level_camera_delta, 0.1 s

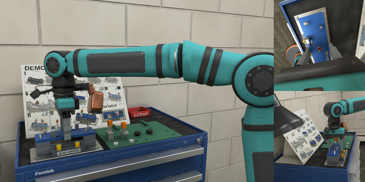R -231 271 725, 0 100 0, -43 0 90, 60. Camera 323, 0 18 98, 100 -1 0

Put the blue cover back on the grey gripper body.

R500500500500500500515
